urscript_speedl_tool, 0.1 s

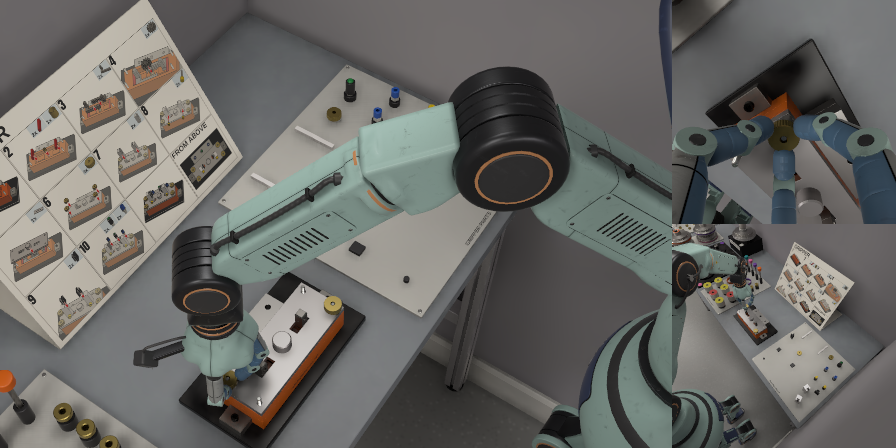R -137 1079 533, 0 100 0, 13 0 99, 19, tips 0 -18 147, 15 8 147, -15 9 146. Base. Camera 1153, 0 81 58, 100 0 0

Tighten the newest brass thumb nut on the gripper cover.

speedl(in_tool([0.000, 0.000, 0.000, -0.03, -0.05, 2.05]), a=5)
rq_move(246)
set_thumb([0.000, 0.000, 0.000])
set_index([0.000, 0.000, 0.000])
set_middle([0.000, 0.000, 0.000])
set_base([0.000, 0.000, 0.00])
